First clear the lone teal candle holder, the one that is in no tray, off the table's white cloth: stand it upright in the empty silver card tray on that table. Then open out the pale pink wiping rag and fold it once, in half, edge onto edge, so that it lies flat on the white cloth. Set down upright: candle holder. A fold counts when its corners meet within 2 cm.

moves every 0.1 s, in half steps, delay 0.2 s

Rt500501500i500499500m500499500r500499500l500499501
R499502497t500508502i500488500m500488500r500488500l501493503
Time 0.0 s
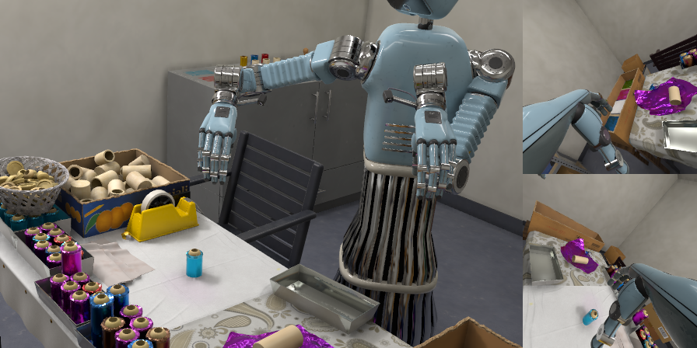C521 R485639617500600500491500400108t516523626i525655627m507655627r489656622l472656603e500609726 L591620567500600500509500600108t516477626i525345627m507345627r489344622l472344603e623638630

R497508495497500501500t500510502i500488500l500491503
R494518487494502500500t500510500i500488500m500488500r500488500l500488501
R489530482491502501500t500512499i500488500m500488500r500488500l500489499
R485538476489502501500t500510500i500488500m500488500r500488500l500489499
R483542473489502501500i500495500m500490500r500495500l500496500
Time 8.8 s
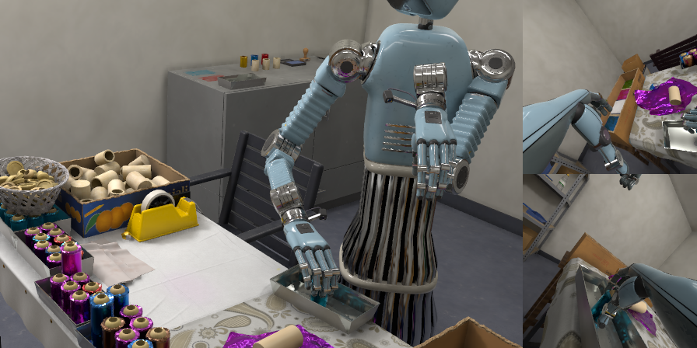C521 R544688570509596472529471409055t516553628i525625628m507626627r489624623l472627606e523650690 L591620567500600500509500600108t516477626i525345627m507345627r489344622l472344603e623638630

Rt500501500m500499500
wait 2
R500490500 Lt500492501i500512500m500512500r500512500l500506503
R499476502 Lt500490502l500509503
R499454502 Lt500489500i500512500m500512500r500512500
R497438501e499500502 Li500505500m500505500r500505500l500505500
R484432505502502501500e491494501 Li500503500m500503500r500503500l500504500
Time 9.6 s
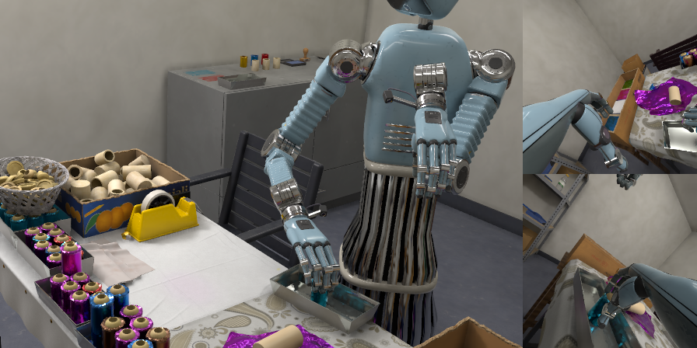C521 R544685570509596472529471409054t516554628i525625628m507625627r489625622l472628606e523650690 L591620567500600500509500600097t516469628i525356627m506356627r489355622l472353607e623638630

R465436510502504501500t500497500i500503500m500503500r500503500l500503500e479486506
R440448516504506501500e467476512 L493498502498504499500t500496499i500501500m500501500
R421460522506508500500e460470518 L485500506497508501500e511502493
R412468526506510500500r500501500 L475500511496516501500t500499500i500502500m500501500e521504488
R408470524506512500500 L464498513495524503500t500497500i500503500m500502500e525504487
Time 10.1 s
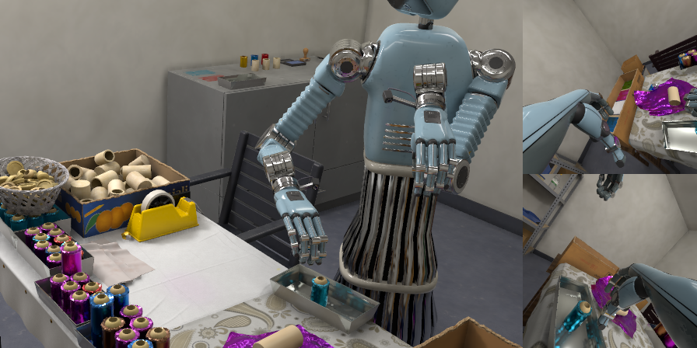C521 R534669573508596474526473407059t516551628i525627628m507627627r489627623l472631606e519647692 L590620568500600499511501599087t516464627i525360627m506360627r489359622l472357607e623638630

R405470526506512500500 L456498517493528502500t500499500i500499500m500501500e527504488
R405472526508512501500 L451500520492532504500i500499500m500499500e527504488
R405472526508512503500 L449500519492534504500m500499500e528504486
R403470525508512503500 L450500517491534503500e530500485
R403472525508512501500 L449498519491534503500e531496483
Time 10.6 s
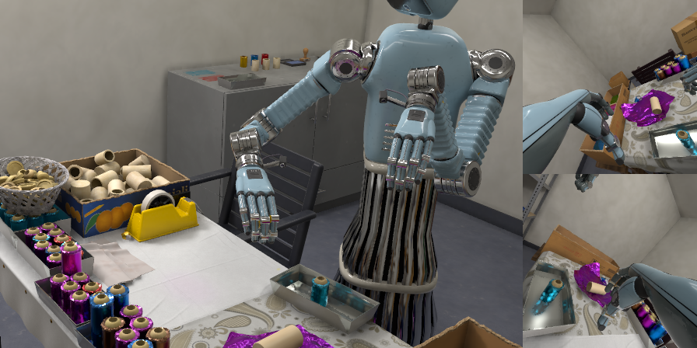C521 R508661580505598480515479403060t516551628i525627628m507627627r489628623l472631606e508637697 L578620572498600493535507594084t516461627i525361627m506361627r489359622l472357607e630639627

R405472526506512500500 L449498519492534504500e532494481
R405472527508512503500 L449500519492534504500e533492477
R405470526508512503500 L452500518492536504500e533490475
R405470526508512501500 L452500518492536504500e532486475
R405470526508512501500 L450498517491536503500e530482474
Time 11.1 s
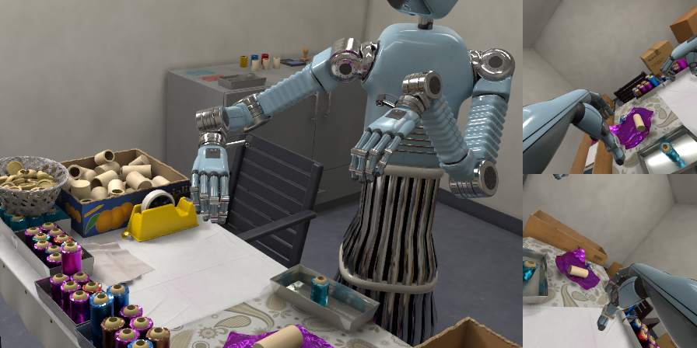C521 R482653588503599486505486401060t516551628i525627628m507627627r489628623l472631606e500627700 L564620576493599487562515577084t516461627i525361627m506361627r489360622l472357607e638638621

R405470526506512502500 L450498517491534503500e528478473
R405470526506512502500 L449498519492534504500e526474471
R405472526508512503500 L449500519492534504500e523472470
R405470526508512503500 L450500517492534504500e521468469
R403470525508512503500 L452498518492534504500e516464470
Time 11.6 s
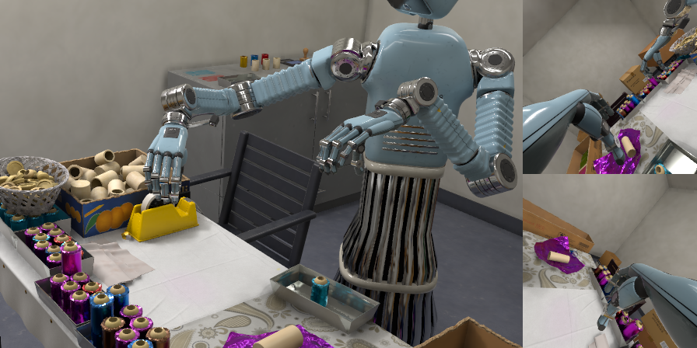C521 R455645595502600492494492400060t516551628i525627628m507627627r489628623l472631606e493617698 L550620581487597482583521551084t516461627i525361627m506361627r489360622l472357607e646632613

R405470526508512501500 L452498518492534504500e512460470
R412474524508512503500 L455498515492532504500e508460471
R424476521508512503500 L460498512494526504500e498470480
R444482515 L472498510496518505500
R465488510503504503500 L481496506497512503500
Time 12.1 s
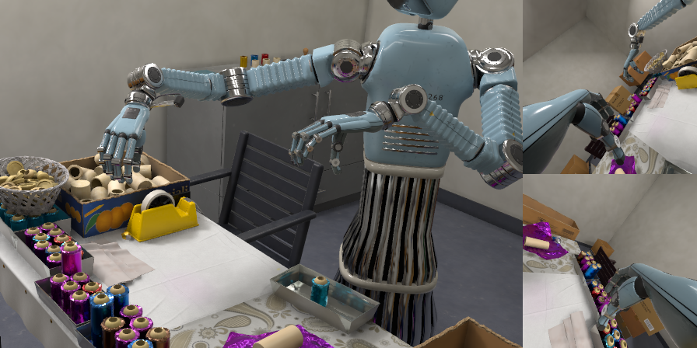C521 R430638602501600498484499401060t516551628i525627628m507627627r489628623l472631606e487606690 L537620585479596480594525522084t516461627i525361627m506361627r489360622l472357607e649621605

R484496505 L492498504
hold
hold
hold
hold
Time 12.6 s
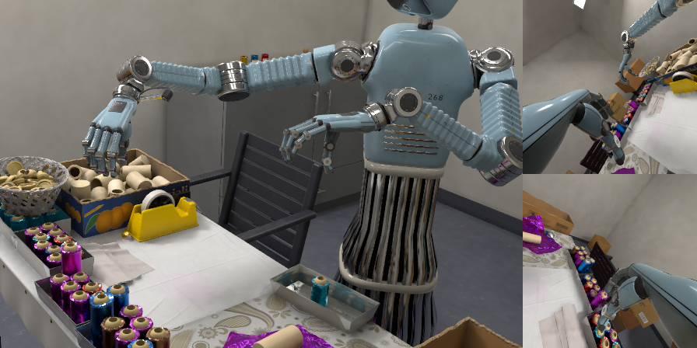C521 R423636604500600500481500402060t516551628i525627628m507627627r489628623l472631606e486601685 L533620586477595480595527515084t516461627i525361627m506361627r489360622l472357607e647619604

L500500500
R502506501 L500506500500502500500
R502516501e501522496 L502516501e501516496
R501526498e501538492 L502528501e500530494
R501538498e501546492 L501538498e498542493
R500544500e502550494 L501544498e500546494
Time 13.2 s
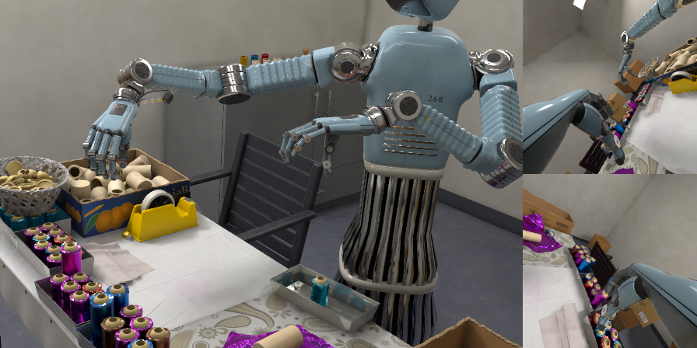C521 R423638604500600500481500402060t516551628i525627628m507627627r489628623l472631606e486603685 L533623587476595480595527514084t516461627i525361627m506361627r489360622l472357607e648620604

R502552501e502554494 L502552501e501552496
R502546501e502550494 L502548501e499550496
R502542501e501546496 L500540500502500501500e498546493
R502540501503500499500e499544496 L500538500e496544492
R500540500e499544496 L500540500e497546491
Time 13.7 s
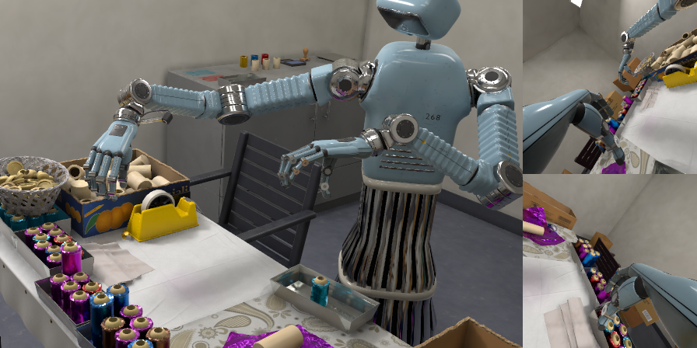C521 R423651604500600500481500402060t516551628i525627628m507627627r489628623l472631606e486617683 L533636586476595480595527514084t516461627i525361627m506361627r489360622l472357607e648633602

R500540500e501546496 L502542501e497548491
R500542500e501548498 L502544501e498550493
R500542500e501548498 L502542501e496550492
R502542501e501550498 L500542500e497548491
R502542501e503550499 L500542500e497548491
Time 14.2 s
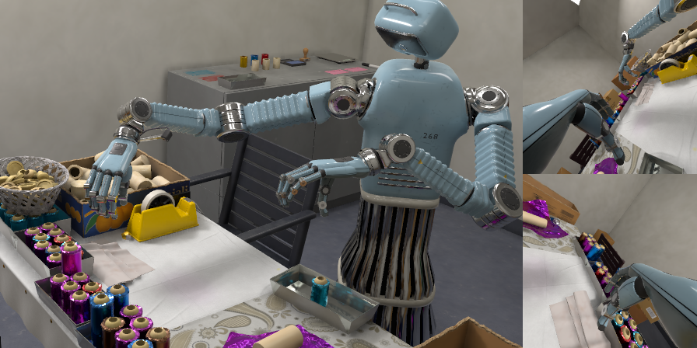C521 R423663604500600501481501402060t516551628i525627628m507627627r489628623l472631606e486629682 L533647586476595481595527515084t516461627i525361627m506361627r489360622l472357607e647646600

R500540500e501548498 L502542501e497548491
R500542500e501548496 L502542501e495550490
R502544501e501550496 L500542500e495550490
R502540501e503548499 L500540500e495550490
R500538500e501546498 L502540501e495550490
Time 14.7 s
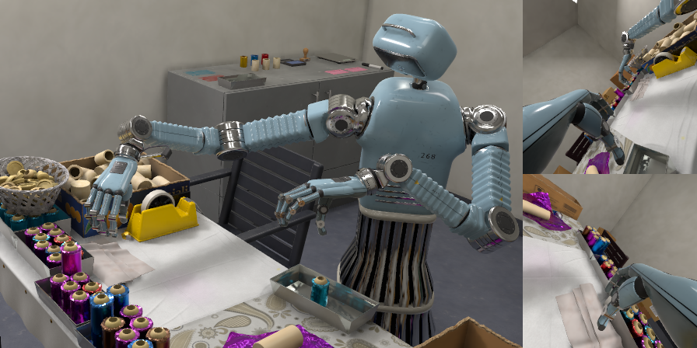C521 R423675604500600501481502402060t516551628i525627628m507627627r489628623l472631606e487643681 L533659586476595481595527515084t516461627i525361627m506361627r489360622l472357607e646660597

R500540500e501548496 L501540503e493550489
R502536501500500500500e501550496 L501536503e491548489
R502528501e501544496 L501528503498500499500e490542486
R500516500498500499500e501532498 L501516503e491530489
R499506502e501516496
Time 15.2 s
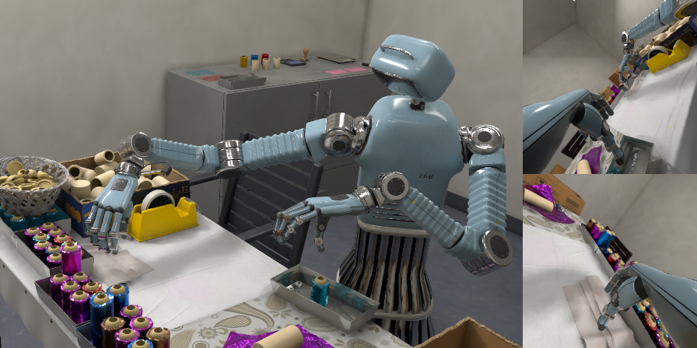C521 R423685604500600501481501402060t516551628i525627628m507627627r489628623l472631606e487656680 L533670586476595481595527515084t516461627i525361627m506361627r489360622l472357607e644674594

R501500503500500500500
hold
hold
hold
R500510500
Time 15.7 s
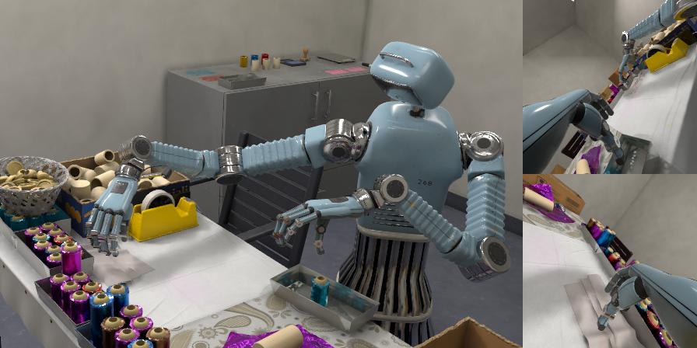C521 R423687604500600501481501402060t516551628i525627628m507627627r489628623l472631606e487660679 L533671587476595480595527514084t516461627i525361627m506361627r489360622l472357607e643678593

R499520502499498502500
R499532504499496502500
R498536506500496500500
R499532504500496500500
R500522500
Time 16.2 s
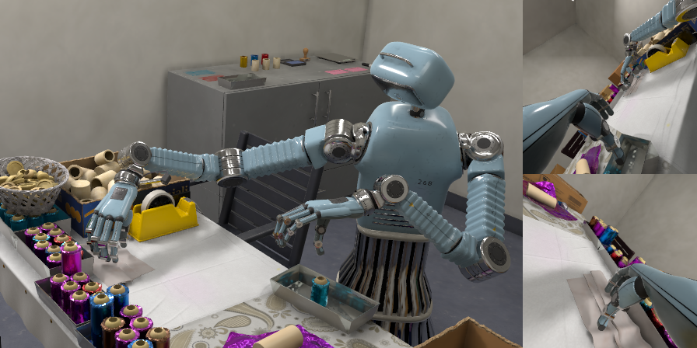C521 R423692605500600500483500402060t516551628i525627628m507627627r489628623l472631606e488662679 L533671587476595480595527514084t516461627i525361627m506361627r489360622l472357607e643678593

R502512501
R501512503
hold
Ri499500500
hold
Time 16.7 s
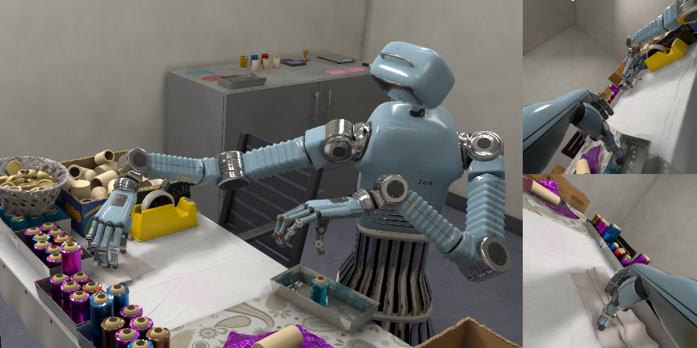C521 R423696605499600499484499401059t516551628i525627627m506627627r489628623l472631606e488664678 L533671587476595480595527514084t516461627i525361627m506361627r489360622l472357607e643678593

hold
R508510496
R516510489i500501501
R531508477
R545508466i501501501
R557508456
R562508451
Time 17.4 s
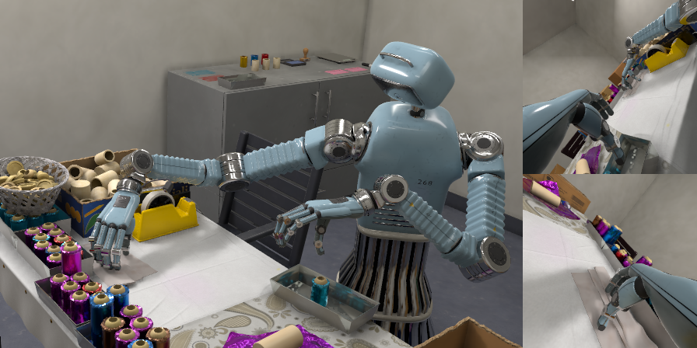C521 R426696602499600499484499401060t516551628i524627627m506627627r489628623l472631606e489666679 L533671587476595480595527514084t516461627i525361627m506361627r489360622l472357607e643678593

R566506452
R569506462
R574506480
R576506500
R580506518
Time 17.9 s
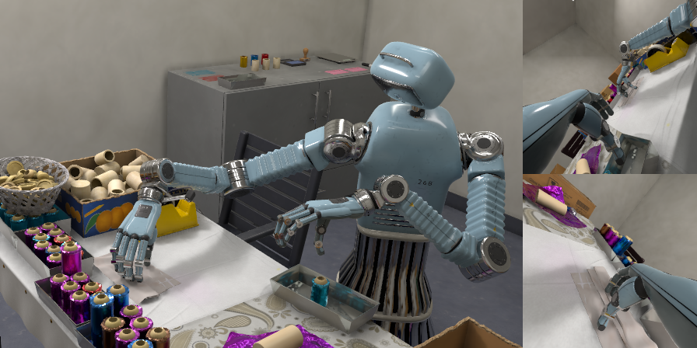C521 R442695590499600500483499401060t516551628i525627627m506627627r489628623l472631606e492671681 L533671586477595480595527515084t516461627i525361627m506361627r489360622l472357607e643678593

R584506532503496497500
R585506541
R585506543501496498500
R585506543501496498500i501499500
R584506540503496497500
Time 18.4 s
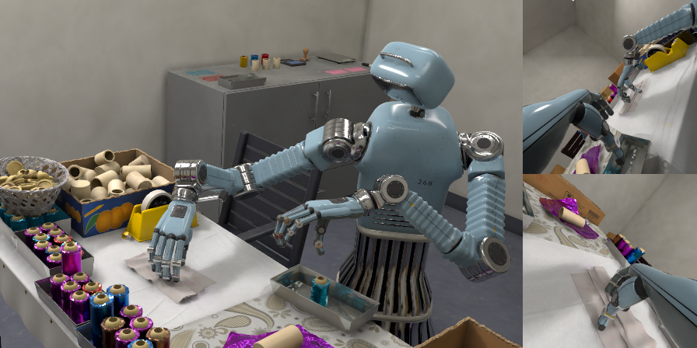C521 R463695594499600500484499401061t516551628i525628627m506628627r489628623l472631606e499677693 L533671587476595480595527514084t516461627i525361627m506361627r489360622l472357607e643678593

R576506538
R565506532
R547506524503496497500
R530504516 L497500501
R516494509i500499501 L489500507498504499500e496488492
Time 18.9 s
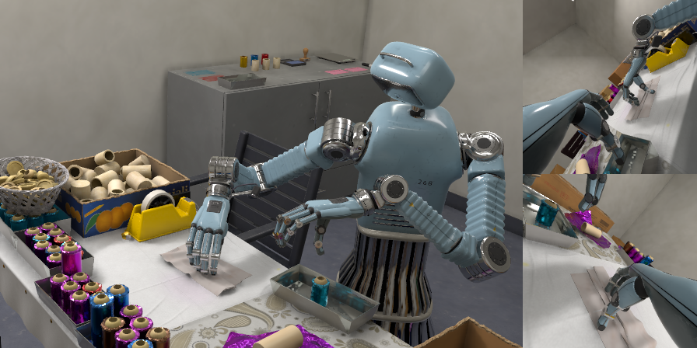C521 R483695604499600499486499401060t516551628i525628627m506628627r489628623l472631606e509681706 L533671587476595480595527514084t516461627i525361627m506361627r489360622l472357607e643678593

R507482504503498499500t500497500i499502501m500502501r500503500l500503500 L479500514494510498500e493474483
R499472497502492501500i499503500m500503500 L460502525491520495500e484452472
R493470496501484503500 L444504536489528494500e473428466
R484478491499476504500 L436504542487530494500e461422470
R480490489499468504500 L433504543485532493500
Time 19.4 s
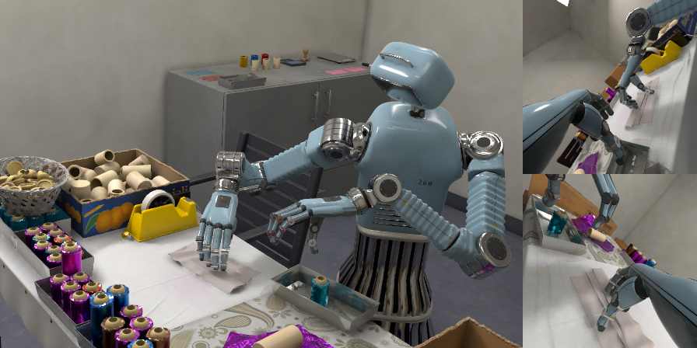C521 R487692606499600500490500401064t516549628i525629628m506630628r489630623l472633606e508679707 L528672590477595479597525506084t516461627i525361627m506361627r489360622l472357607e641672589

R479496487499464504500 L431504544485534493500
R478498489498464506500 L431506544485534493500
R480498489498466506500 L435512544487532494500
R480496489498466506500 L440520541489530494500
R481496487498466506500 L446532537489526496500e444478522
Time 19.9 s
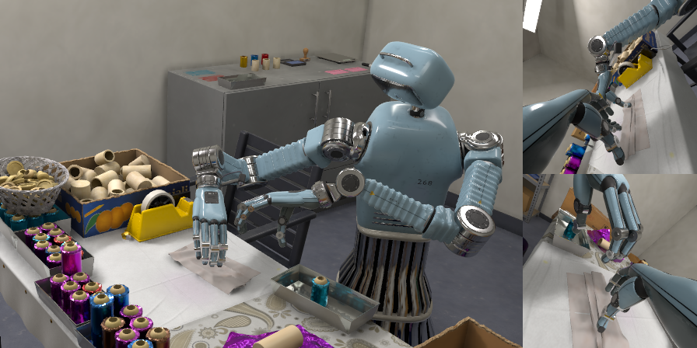C521 R482689603495600498520499402066t516548628i525630628m506631627r489631623l472634606e501674702 L510673601477593473595516473084t516461627i525361627m506361627r489360622l472357607e626655586

R485494487498466506500 L450546536489524496500e449472521
R490494491498474506500 L453552535491524495500l499496498e448464523
R493496496498484506500 L459548529493522496500e449468525
R499496496 L469536523495516496500e460482525
R505496497t501501500 L480522516495510496500l500495497e470492522
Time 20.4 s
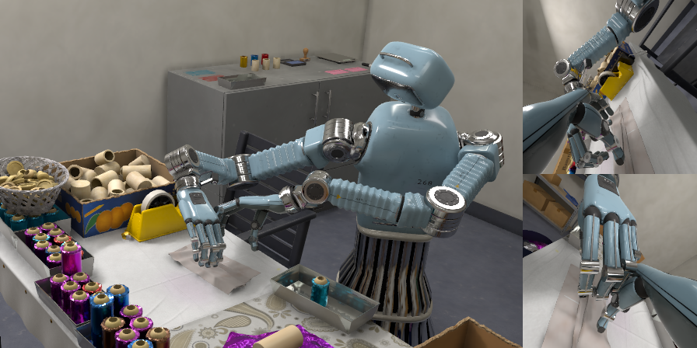C521 R476689600493600494548498412067t516547628i525631628m506631627r489631623l472634606e494670692 L495683610475592469586507450084t516461627i525361627m506361627r489360623l472360608e611646591

R502500501503502503500 L491510508e484496511
Le495498503
Ll500501501
hold
hold
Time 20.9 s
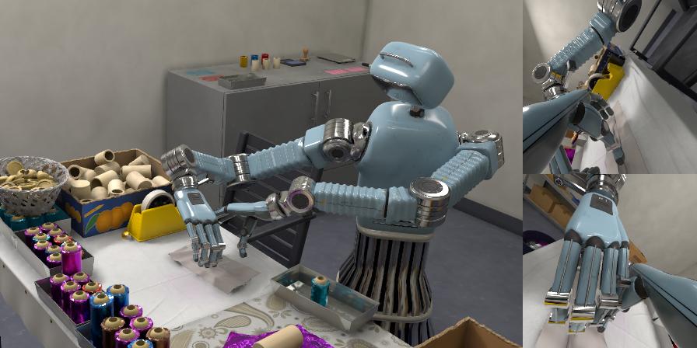C521 R476688599492599494551499414066t516548628i525631628m506631627r489631623l472634606e493669691 L490689614474591468582504443084t516461627i525361627m506361627r489360622l473356605e605644595

hold
R499508502500496500500 L496510501500496500500e494496504
R497518503500492500500 L489520501500492500500e489492509
R497526503500492500500 L487526502500494500500e486492510
R499530502500494500500 L492528499500496500500e489490507
R500524500 L498522499500496500500
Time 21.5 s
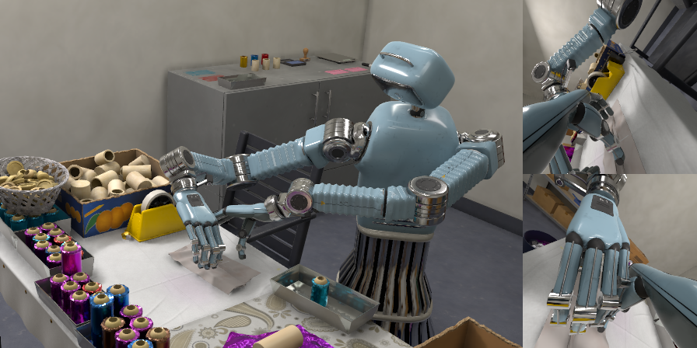C521 R476690600492599494554499416066t516548628i525631628m506631627r489631623l472634606e494669690 L489691614475591468584504445084t516461627i525361627m506361627r489360622l473357606e604643596

R500516500 L500516500
R495508496
R489504488
R477504473 Li501499500
R468504462
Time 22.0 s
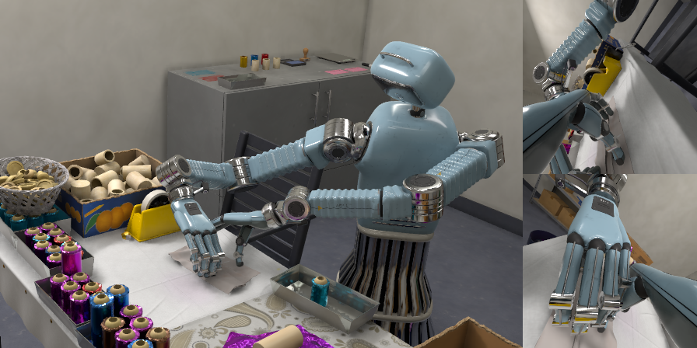C521 R475695600492599493556499417066t516548628i525630627m506631627r489631623l472634606e494671689 L488695614475591467585504447084t516461627i524361627m506361627r489360622l473357606e602642597

R462504456
R461504453i500499500 Li501499501
R461504453t499500500
R461504453497500503500
R461504453493498508500
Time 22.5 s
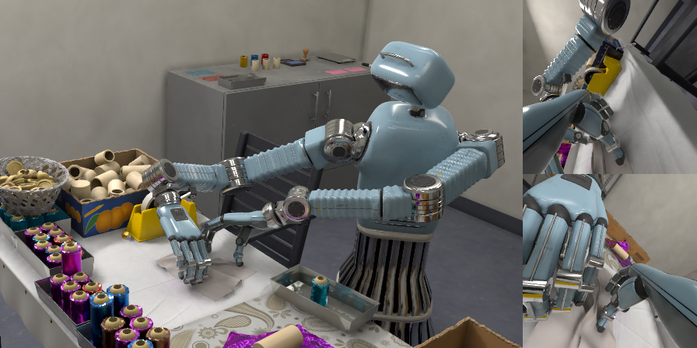C521 R467695590492600494556499417066t517548628i525630627m506631627r489631623l472634606e490667677 L488695614475591467585504448084t516461627i525361627m506361627r489360622l473357606e602642597

R463504454489496513500
R464504456484496518500
R464506456480494521500
R465506459480494521500
R466506462481494519500i501501500
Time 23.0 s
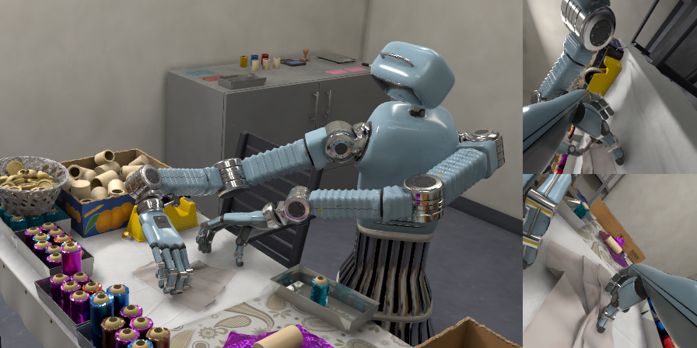C521 R457695577484598486558498419066t516547628i525630627m506631627r489631623l472634606e488664663 L488695614475591467585505448084t516461627i525361628m506361627r489360622l473357606e602643597

R476506471487496515500
R484504480491498510500t500501500 L500504500
R490494491 L500494500
R497482497497500503500 L500482500
R500472500i499500500 L501472503
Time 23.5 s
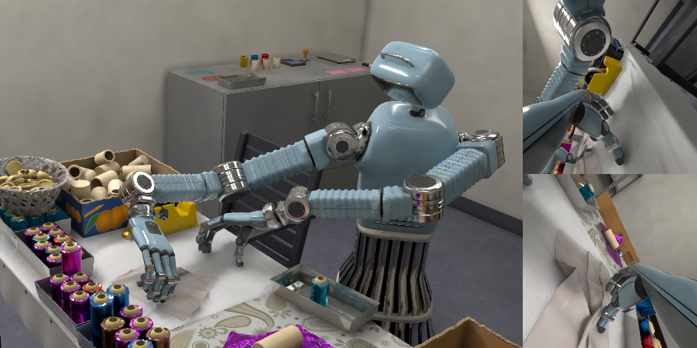C521 R449695568472592472563496422066t516547628i526631627m506631627r489631623l472634606e488663656 L488695614475591468585505448084t516461627i525361628m506361627r489360622l473357606e602643597

R502470501 L503472503i499501500
R502482501500500500500 L502482501
hold
hold
hold
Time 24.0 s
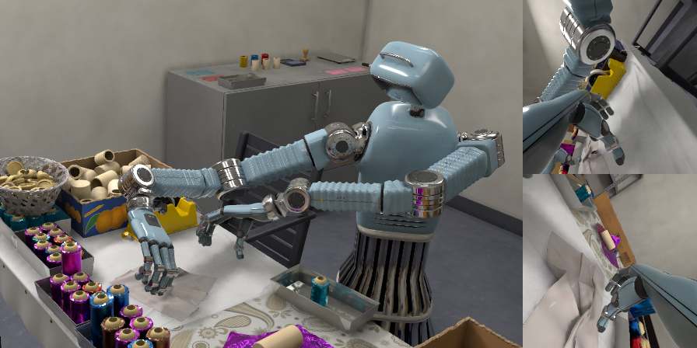C521 R448690568470591471563496422066t516548628i525631627m506631627r489631623l472634606e488662656 L488690614476591467585504448084t516461627i525361628m506361627r489360622l473357606e602639597

hold
hold
R502498507501504498500t500511500i500488500m500489500r500489500l500489500 L503498499502496501500t500488501i500511500m500512500r500512500l500511500e501488496
R505496516501510496500t501505501i500496501m500498500r500495500l500495500 L506496496504490501500e500474494
R509494530500518494500t500503500i500497500m500497500r500497500 L508494490506482502500t500488500i500511499m500512500r500512500l500511499e503460492
R512490540501526492500t500503500i500496500m500495500r500496500l500496500 L510492489508476501500t500489499i500511499m500510500r500510500l500510499e507464492
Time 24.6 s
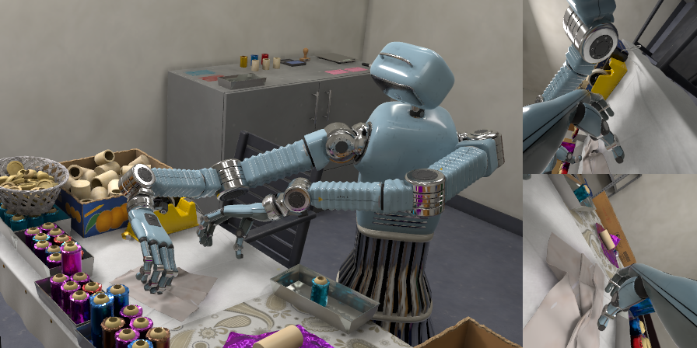C521 R448690569471592472561495421054t516554628i525624627m506625627r489624623l472627607e488662657 L488690613477592468586504450071t516455628i525367628m506368627r489367622l473365607e603638596

R514492547501530490500t500502500i500496500m500495500l500496500 L513492487511470499500t500496500i500505500m500505500r500505500l500504500e509482490
R513492549499532489500t500503499i500496500m500495500l500496500 L515492486511468499500t500495500i500505500m500504500r500504500l499504500e512492489
R513492551500532487500t500500499m500499500r500499500 L514490484510468501500t500496500r500502500e511494491
R513490551500532487500t500508499i500493499m500496499 L511488485512468502500t500497500m500502500e508496494
R513490549500532487500t500501500i500499500m500499500 L511490485512466502500t500496500i500503500m500502500l500501500e506494496
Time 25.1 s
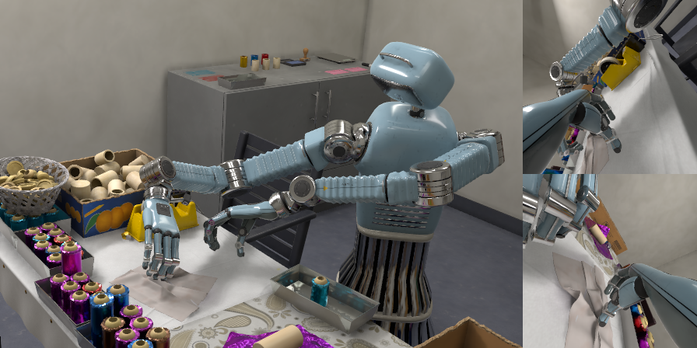C521 R451688581472594480537492408047t516557628i525620628m506620627r489620623l472623607e490669676 L491688610484594470596508474047t516443628i525379627m506379627r489379622l472376606e605631594

R513492549502532488500t501500500 L514492484513466500500t500500499i500500501m500501500e503490497
R513492551502532488500t500498500 L514490484513468500500t500501500e500486500
R513490551501532490500 L514488484510468501500i500499500e497482501
R513490551501532490500 L514492484510468501500t500501500e494478504
R513492549500532487500 L512492483511468499500e491474508
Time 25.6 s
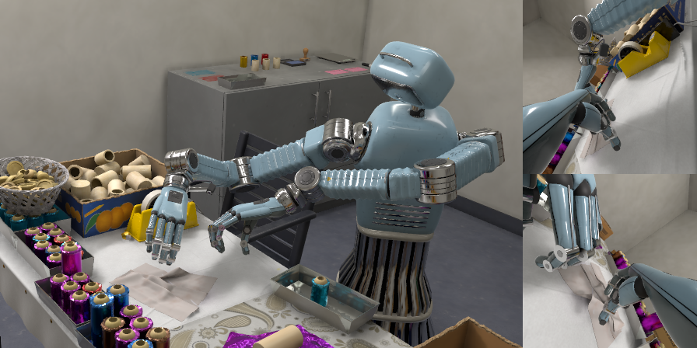C521 R455686595478597489506490401043t516559627i525619628m506619627r489620623l472623607e496672693 L495686605491597478599510506044t516441627i525381628m506381627r489380622l472377606e606629593

R513492551500532487500 L513490485511468499500e491470510
R513494551502532488500 L513492485511468499500
R513496551502532488500 L514496484510468501500
R513498551502532488500 L514498484510468501500e497520501
R511500550502532488500 L514500484511470499500e496528501
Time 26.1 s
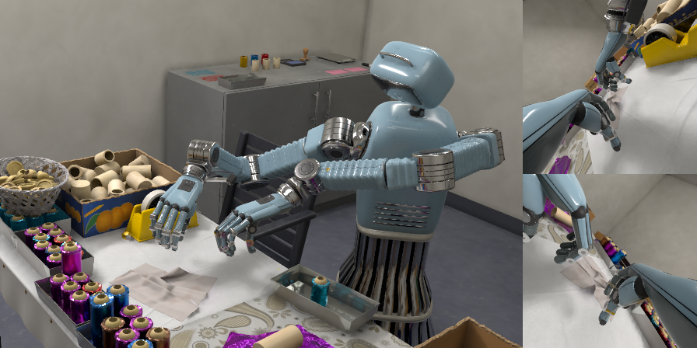C521 R459684609486599495474491404043t516559627i525619628m506619627r489620623l472623607e504674706 L498684601497599486593508537044t516441627i525381627m506381627r489380622l472377606e605623594

R512502548502530488500 L514502484511470499500e492524504
R512502548501530490500 L512504483510470501500e492524506
R512502546501528490500 L511502487510472501500e491520508
R510502535503520492500 L510500489506478500500e494516506
R506502521502512494500 L507502492504486499500e496514505
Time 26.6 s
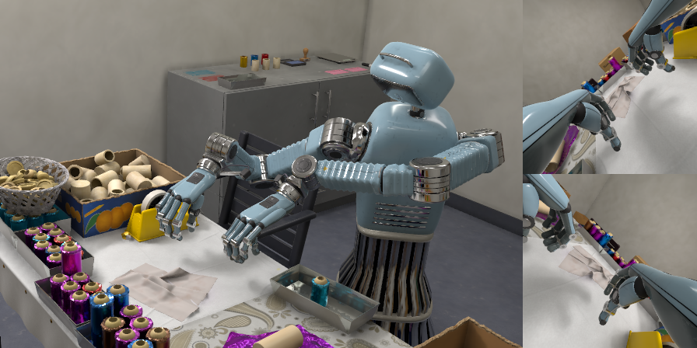C521 R462684623495600498446495416043t516559627i525619628m506619627r489620623l472623607e511677714 L502684597499600496578503563044t516441627i525381627m506381627r489380622l472377606e603630595

R503500509501506496500 Le499510502
L503500499500498500500
hold
R500500500
Rt500494501i500506500m500506500r500506500l500506500 L502498501t500506500i500494500m500494500r500495500l500494500
